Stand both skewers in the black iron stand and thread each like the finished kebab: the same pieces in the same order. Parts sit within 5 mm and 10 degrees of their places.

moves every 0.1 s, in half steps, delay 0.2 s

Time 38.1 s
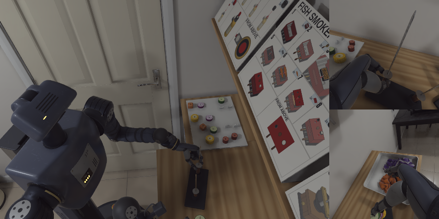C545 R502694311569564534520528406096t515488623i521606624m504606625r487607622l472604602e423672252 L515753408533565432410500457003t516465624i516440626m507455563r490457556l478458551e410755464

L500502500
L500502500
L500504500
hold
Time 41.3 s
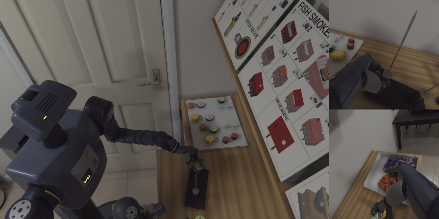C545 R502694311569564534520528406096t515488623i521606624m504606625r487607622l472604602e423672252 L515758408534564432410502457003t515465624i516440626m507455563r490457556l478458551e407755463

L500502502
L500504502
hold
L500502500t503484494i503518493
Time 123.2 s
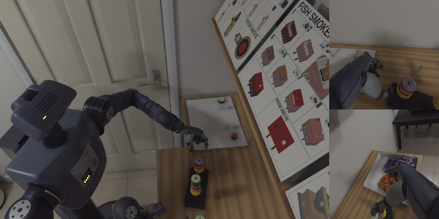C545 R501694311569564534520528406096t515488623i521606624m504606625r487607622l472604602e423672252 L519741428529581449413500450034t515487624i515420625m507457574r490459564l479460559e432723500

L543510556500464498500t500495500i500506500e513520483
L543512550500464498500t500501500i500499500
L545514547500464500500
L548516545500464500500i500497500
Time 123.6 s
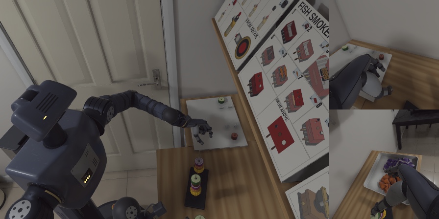C545 R502694311569564534520528406096t515488623i521606624m504606625r487607622l472604602e423672252 L529743442542581458430500429026t515482624i515426625m507457574r490460566l479461559e434727496

L550520541502464500500
L552526541502464500500
L556530541500464500500
L562534539500464500500e545518454
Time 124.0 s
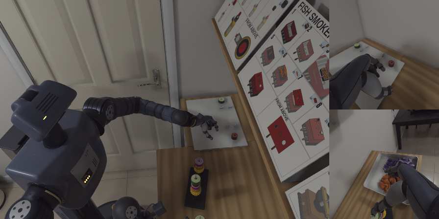C545 R502694311569564534520528406096t515488623i521606624m504606625r487607622l472604602e423672252 L540747452552581471451500413029t515484624i515423625m507457574r490460566l479461559e442733488

L566540536500466498500e549514451
L566544530500470498500e549512449
L551538521500478500500
L531528512500486500500
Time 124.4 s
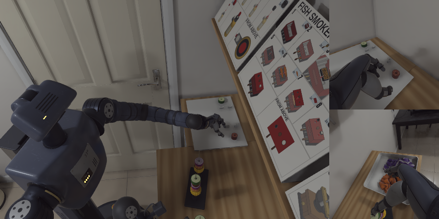C545 R502694311569564534520528406096t515488623i521606624m504606625r487607622l472604602e424672252 L554755461557580485476500403029t515484624i515423625m507457574r490460566l479461559e452736478

L514514505
hold
hold
hold
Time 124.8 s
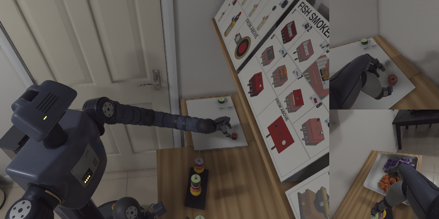C545 R502694311569564534520528406096t515488623i521606624m504606625r487607622l472604602e423672252 L561760464558581490484500401029t515484624i515423625m507457574r490460566l479461559e455737474

L510512499
L522524497
L526530497
L526530497t500496500i500504500
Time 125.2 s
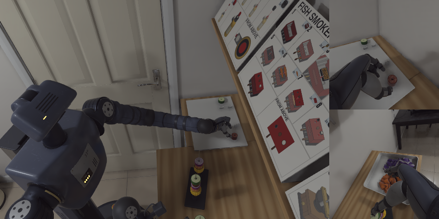C545 R502694311569564534520528406096t515488623i521606624m504606625r487607622l472604602e423672252 L562762463558581490484500401029t515484624i515423625m507457574r490460566l479461559e456737472

L516526499t500488500i500512500
L506518498i500512500
Lt500489500i500508500
Lt500502500i500502499
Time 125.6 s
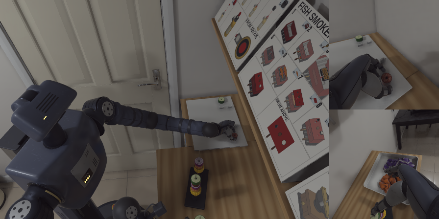C545 R502694311569564534520528406096t515488623i521606624m504606625r487607622l472604602e423672252 L567768463558581490484500401019t515477624i515430626m507457574r490460566l479461559e458738469

Lt500496499i501508498m500500499r500500499
Lt501490497i502514496m500500497r500500497l500500497
L500498500t501483495i502516495
L498478500t501484496m500500497r500500497l501500497
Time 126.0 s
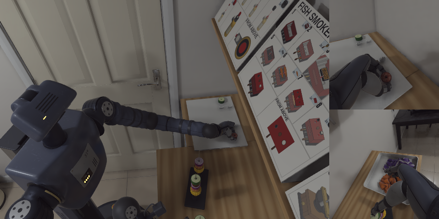C545 R502694311569564534520528406096t515488623i521606624m504606625r487607622l472604602e423672252 L567768463559580490484500401015t515476624i515434625m507457573r490460565l479461559e458738469

L496454500500502500500t501484496i502516496m500500497r500500497l501499498
L496430496500510500500t502484496m500500497l501499498e503480526
L493412490500518500500i503516495m500500497r500500497l500500498e502474536
L483404481500526500500m500500497l500500498e498474538
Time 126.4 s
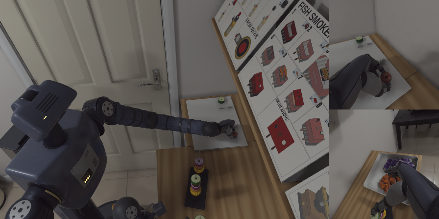C545 R502694311569564534520528406096t515488623i521606624m504606625r487607622l472604602e423672252 L566762463558581489483500402014t515474624i515435625m507457569r490460561l479460555e459736471

L474408468500530500500m500500497r500499497l500500498e492476538
L466414460500534500500e490476537
L460422456500536500500m500499497r500499498l500499498e490476536
L459430452500536500500e492478532
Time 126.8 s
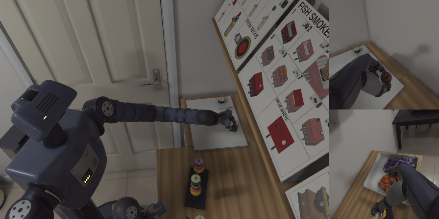C545 R502694311569564534520528406096t515488623i521606624m504606625r487607622l472604602e423672252 L562742457555580478463500407014t515475624i516435625m507456565r490460558l479460553e458730479

L459434450500536500500e495478526
L457440450500536500500r500499499l500499499
L455444447500536502500
L449450443498538502500
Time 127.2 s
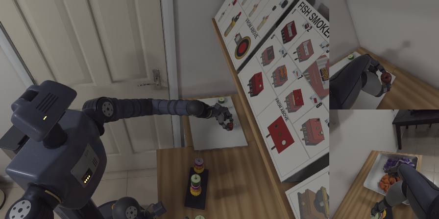C545 R502694311569564534520528406096t515488623i521606624m504606625r487607622l472604602e423672252 L553726446548580465440501420014t515475624i516435625m507456563r490459557l478459551e456726485

L445454439498538500500r499498499
L439464437500536500500
L434470434500536500500e497490510
L432476432498536502500
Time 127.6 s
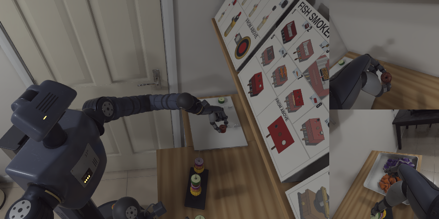C545 R502694311569564534520528406096t515488623i521606624m504606625r487607622l472604602e423672252 L539715431535581452418501442014t515475624i516435625m507456563r490457556l478458551e456723488

L430484432498534502500
L432494434500528500500
L435502438500524500500
L451504451498518500500t503483496
